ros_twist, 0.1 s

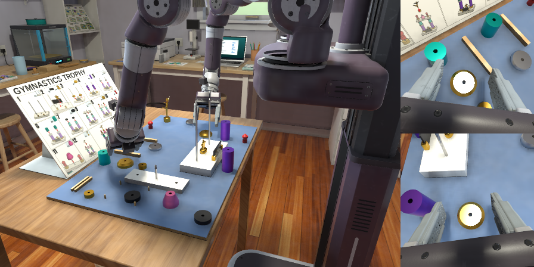R 363 -194 63, -12 70 -71, 99 17 0, 72. L 534 108 68, 50 -50 -71, -71 -70 0, 72. Base. Camera 41 790 471, 30 -86 -40, -94 -33 0

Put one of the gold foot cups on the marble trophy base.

right_twist: {linear: {x: 0.000, y: 0.000, z: 0.000}, angular: {x: 0.00, y: 0.00, z: 0.00}}
right_gripper: {position: 0.072}
left_twist: {linear: {x: 0.000, y: -0.004, z: -0.048}, angular: {x: 0.00, y: 0.00, z: 0.00}}
left_gripper: {position: 0.072}
cmd_vel: {linear: {x: 0.000, y: 0.000}, angular: {z: 0.00}}
